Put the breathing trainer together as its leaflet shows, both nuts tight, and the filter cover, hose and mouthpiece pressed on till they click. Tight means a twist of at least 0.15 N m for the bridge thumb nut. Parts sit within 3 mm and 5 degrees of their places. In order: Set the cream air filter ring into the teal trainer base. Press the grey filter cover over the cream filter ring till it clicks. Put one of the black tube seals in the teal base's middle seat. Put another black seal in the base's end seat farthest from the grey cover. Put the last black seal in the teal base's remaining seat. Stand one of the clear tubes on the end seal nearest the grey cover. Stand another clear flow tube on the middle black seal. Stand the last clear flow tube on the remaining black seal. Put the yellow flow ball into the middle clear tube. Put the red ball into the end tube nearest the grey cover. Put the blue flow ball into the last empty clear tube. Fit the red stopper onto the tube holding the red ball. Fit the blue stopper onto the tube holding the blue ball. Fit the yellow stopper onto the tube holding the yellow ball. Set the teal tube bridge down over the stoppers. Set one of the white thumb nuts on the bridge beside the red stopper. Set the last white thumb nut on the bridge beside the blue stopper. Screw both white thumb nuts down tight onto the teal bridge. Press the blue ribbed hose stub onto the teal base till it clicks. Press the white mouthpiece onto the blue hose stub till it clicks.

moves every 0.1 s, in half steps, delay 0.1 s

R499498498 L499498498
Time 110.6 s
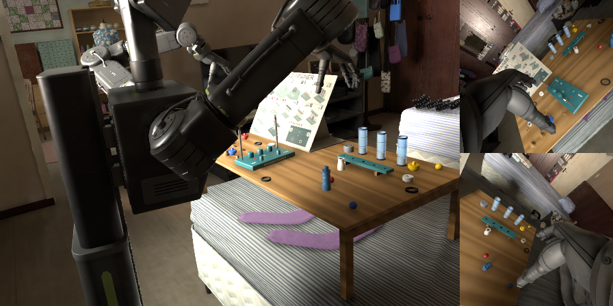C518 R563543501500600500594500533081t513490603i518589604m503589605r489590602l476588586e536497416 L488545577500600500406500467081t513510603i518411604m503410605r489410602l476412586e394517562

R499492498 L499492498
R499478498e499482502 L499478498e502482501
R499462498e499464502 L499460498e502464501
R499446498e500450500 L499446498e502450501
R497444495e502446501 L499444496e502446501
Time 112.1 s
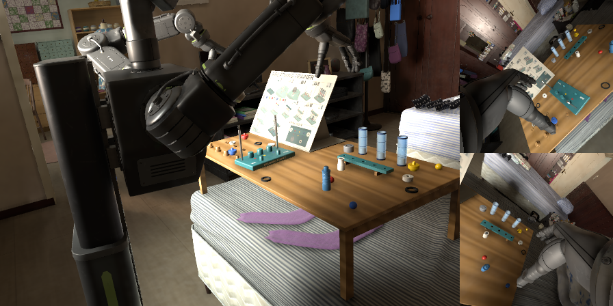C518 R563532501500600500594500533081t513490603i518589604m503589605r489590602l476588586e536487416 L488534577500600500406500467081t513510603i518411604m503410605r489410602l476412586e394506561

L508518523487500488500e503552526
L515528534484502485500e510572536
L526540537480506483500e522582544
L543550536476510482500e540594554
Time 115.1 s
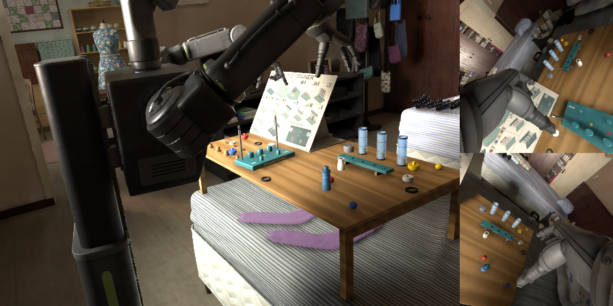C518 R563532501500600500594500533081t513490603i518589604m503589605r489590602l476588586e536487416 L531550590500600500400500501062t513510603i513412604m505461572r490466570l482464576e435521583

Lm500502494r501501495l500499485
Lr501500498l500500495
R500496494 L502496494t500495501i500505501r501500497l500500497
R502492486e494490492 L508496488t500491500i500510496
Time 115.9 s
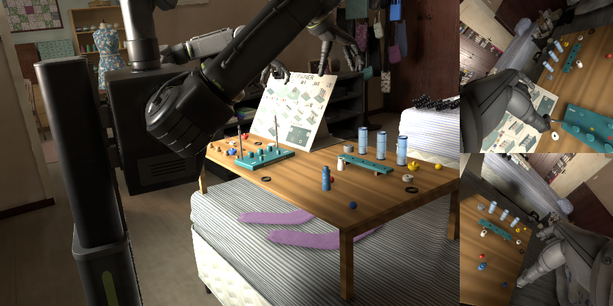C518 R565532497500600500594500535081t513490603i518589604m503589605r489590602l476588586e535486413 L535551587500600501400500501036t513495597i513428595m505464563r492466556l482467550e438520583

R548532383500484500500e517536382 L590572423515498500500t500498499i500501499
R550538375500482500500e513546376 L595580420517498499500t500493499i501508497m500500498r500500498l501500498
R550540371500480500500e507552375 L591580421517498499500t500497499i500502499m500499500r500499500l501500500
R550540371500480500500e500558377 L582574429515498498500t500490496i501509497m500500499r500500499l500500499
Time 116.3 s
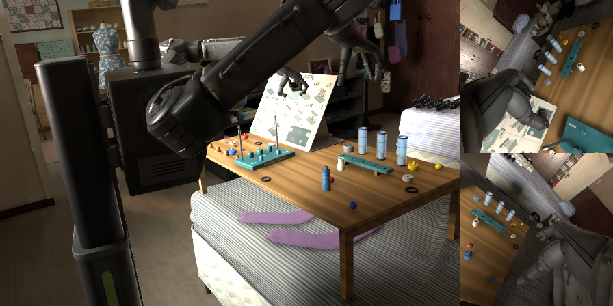C518 R573537479500600500591500542081t513490603i518589604m503589605r489590602l476588586e538490396 L549562577499600509400499499024t513487592i514437591m505464562r492466555l482467549e450516582

R550540371500480500500e492562381 L571564438513498498500t500500499i500498501m500500501r500500501l500500501
R550540371500480500500e486566387 L557550448t500501500
R550542371499480502500e479568396 L543538461507498498500
R551540373499480502500e475566405 L529526473
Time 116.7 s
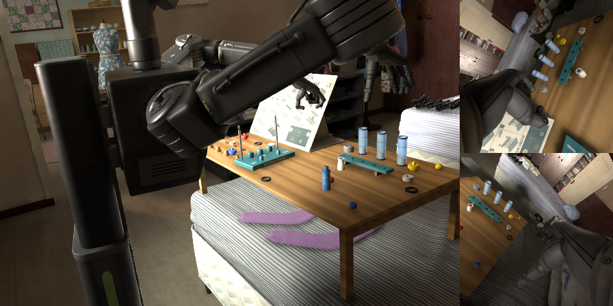C518 R581543459500600500585499552081t513490603i518589604m503589605r489590602l476588586e537499377 L560572568499599516400499498021t513484591i514437592m505464562r492466556l482467550e464514578

R547538379500482500500e471562416 L517516484
R544534390500484500500 L509508492
R537530405500488500500
R530524423500490500500
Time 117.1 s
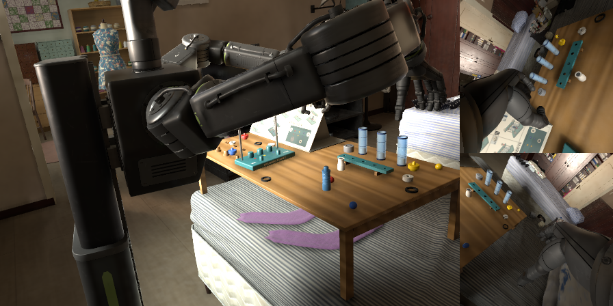C518 R588549441500600501580500560081t513490603i518589604m503589605r489590602l476588586e532509362 L563575565499599517400499498022t513485591i514436592m505464563r492466556l482467550e469514576

R522518442
R515512458498496499500
R508508473
hold
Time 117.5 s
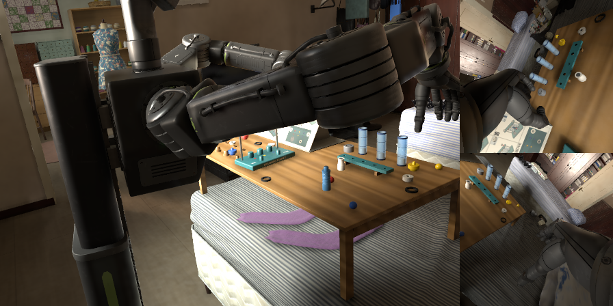C518 R591552432500600501578500563081t513490603i518589604m503589605r489590602l476588586e529514357 L563575565499599517400500498022t513485591i514436592m505464563r492466556l482467550e469514576

hold
hold
R498498499
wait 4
R496498501 L496498499
hold
hold
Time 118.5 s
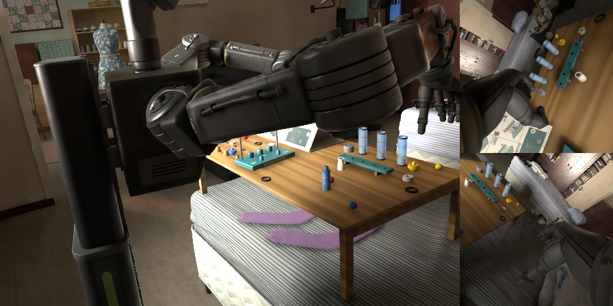C518 R592552431500600500578500563081t513490603i518589604m503589605r489590602l476588586e529515356 L563575565499599517400500498022t513485591i514436592m505464563r492466556l482467550e469514576

hold
hold
B501501506
B502503516
R498498501 B503505529
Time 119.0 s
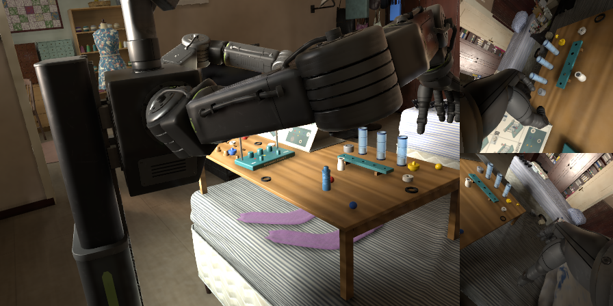C518 R592552432500600500577500564081t513490603i518589604m503589605r489590602l476588586e530515357 L563575565499599517400500497022t513485591i514436592m505464563r492466556l482467550e469514577

L497500503 B505507542
B506509553
B507511563
B508512570
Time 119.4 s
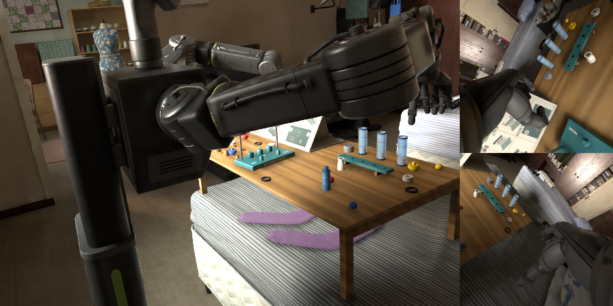C518 R594552452500600500570500572081t513490603i518589604m503589605r489590602l476588586e541515370 L550575582497598517401500486022t513485591i514436592m505464563r492466556l482467550e455514582

B509512575
B508513578
B508514580
B509514578
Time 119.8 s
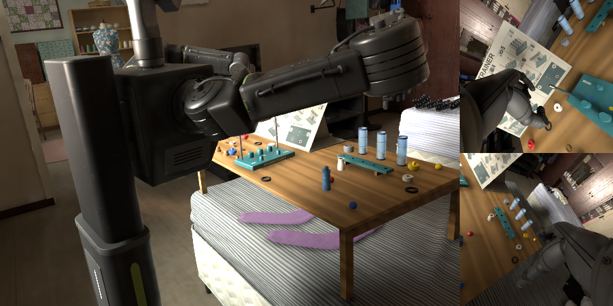C518 R592552491500600500553500585081t513490603i518589604m503589605r489590602l476588586e557515399 L521575608494599516406499465022t513485591i514436592m505464563r492466556l482467550e428514588

B509513574
B507511568
B506510560
B506508550
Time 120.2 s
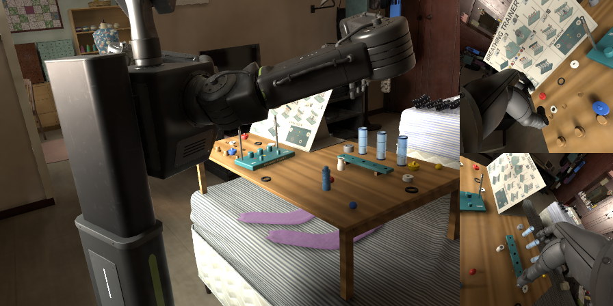C518 R581552529500600500533500594081t513490603i518589604m503589605r489590602l476588586e567515432 L487575628490599514416500446022t513485591i514436592m505464563r492466556l482467550e400514588

B505507539
B503505526
B501502513
hold
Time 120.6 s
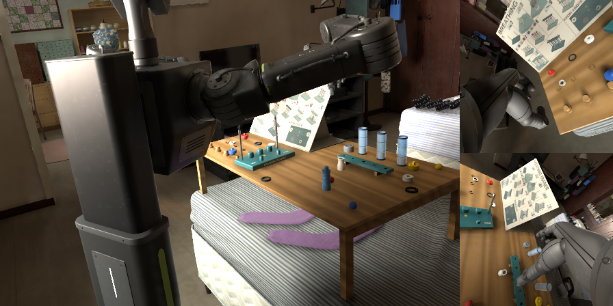C518 R572552548500600500522500598081t513490603i518589604m503589605r489590602l476588586e569515450 L466575635489599513423500436022t513485591i514436592m505464563r492466556l482467550e385514586

hold
hold
hold
hold
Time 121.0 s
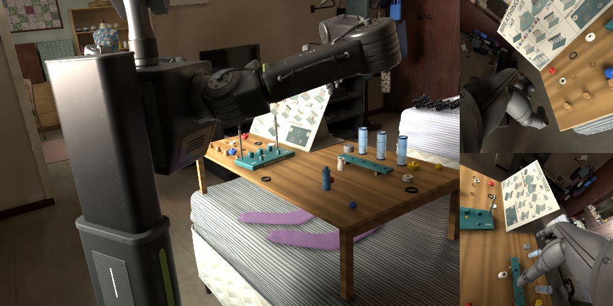C518 R571552548500600500521500598081t513490603i518589604m503589605r489590602l476588586e569515451 L465575635489599513424500436022t513485591i514436592m505464563r492466556l482467550e385514585

hold
hold
hold
hold
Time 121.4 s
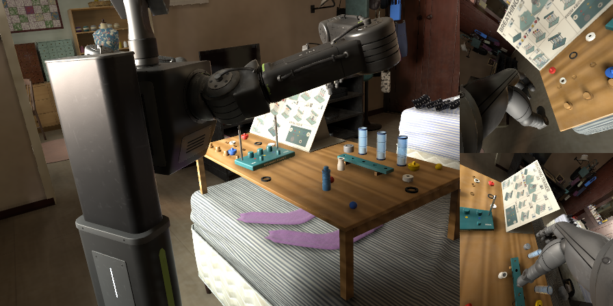C518 R571552549500600500521500598081t513490603i518589604m503589605r489590602l476588586e569515451 L465575635489599513424500436022t513485591i514436592m505464563r492466556l482467550e385514585

hold
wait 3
L506500502
L515506507
L529526513
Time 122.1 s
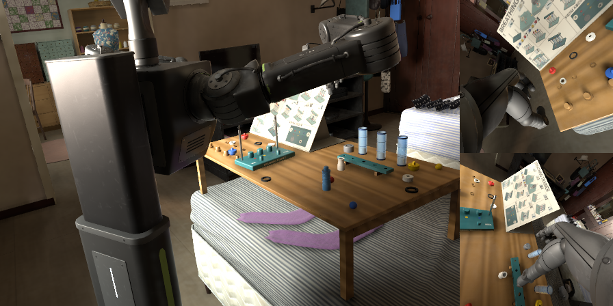C518 R571552549500600500521500598081t513490603i518589604m503589605r489590602l476588586e569515451 L465575635489599513424500436022t513485591i514436592m505464563r492466556l482467550e385514585

L544550522
L558576528
L567594533
L573604535502502499500e602554521
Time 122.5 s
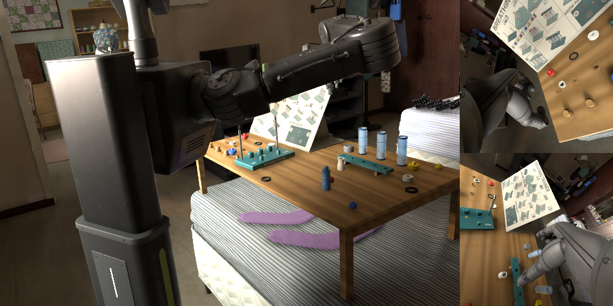C518 R571552549500600500521500598081t513490603i518589604m503589605r489590602l476588586e569515451 L472583639488599512424499436022t513485591i514436592m505464563r492466556l482467550e392517588

L573606535
L566602531
L557592526
L542576519
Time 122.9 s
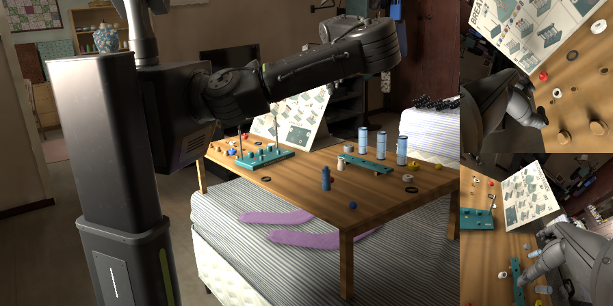C518 R572552549500600500521500598081t513490603i518589604m503589605r489590602l476588586e569515451 L483599644488599513423499436022t513485591i514436592m505464563r492466556l482467550e407525590

L531562516
L518544510
L509530505
L504518501
